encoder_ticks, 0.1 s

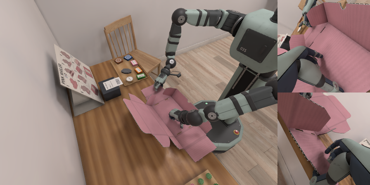R joints 105 27 0 102 -50 33 -70, 548 -203 803, 41 19 -89, 80 38 45, 30, tips 14 9 91, 13 67 91, 5 37 62, -8 34 56. L joints 97 10 36 59 -1 -39 -89, 583 37 811, 1 -1 -100, -9 100 -1, 60, tips 13 11 103, 12 -87 104, 5 -37 60, -8 -34 54. Torso joints 705. Base. Camera 907 317 1528, -25 -60 -76, -89 45 -6
3237,2355,2052,3203,1475,2425,1256,30,14,9,91,13,67,91,5,37,62,-8,34,56,3152,2157,2461,2715,2042,1602,1033,60,13,11,103,12,-87,104,5,-37,60,-8,-34,54,705,0,0,2048

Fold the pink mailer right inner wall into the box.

3293,2345,2017,3192,1477,2308,1269,28,13,11,91,13,67,91,5,37,62,-9,34,56,3131,2152,2457,2697,2042,1598,1029,44,13,-2,106,13,-77,107,5,-37,57,-8,-34,52,704,0,0,2048
